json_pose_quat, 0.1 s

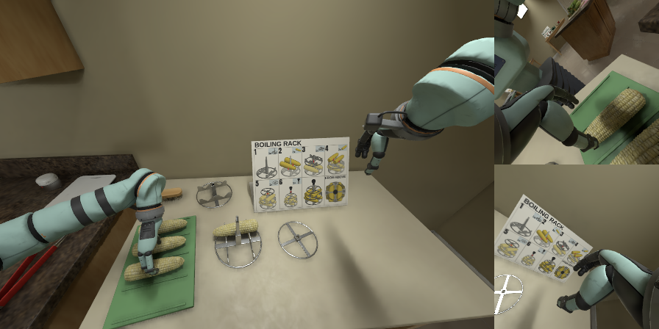R 398 -299 1231, 0 0 -100, 94 -34 0, 52, tips 13 7 104, 18 72 105, 3 71 105. L 357 226 966, 0 0 -100, 99 13 0, 66, tips 13 0 104, 18 -78 105, 4 -79 106. Base. Camera 118 -8 1446, 80 -7 -60, -8 -100 1
{"right": {"position": [0.398, -0.299, 1.231], "rotation": [0.002, 0.820, 0.573, 0.001], "gripper": 0.052, "thumb": [0.013, 0.007, 0.104], "index": [0.018, 0.072, 0.105], "middle": [0.003, 0.071, 0.105]}, "left": {"position": [0.357, 0.226, 0.966], "rotation": [0.000, 0.659, 0.752, 0.000], "gripper": 0.066, "thumb": [0.013, 0.000, 0.104], "index": [0.018, -0.078, 0.105], "middle": [0.004, -0.079, 0.106]}, "base": [0.000, 0.000, 0.000]}

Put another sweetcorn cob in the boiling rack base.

{"right": {"thumb": [0.013, 0.006, 0.105], "index": [0.018, 0.071, 0.105], "middle": [0.003, 0.072, 0.105]}, "left": {"position": [0.357, 0.226, 0.965], "gripper": 0.067, "thumb": [0.013, 0.001, 0.104], "index": [0.018, -0.079, 0.105]}}
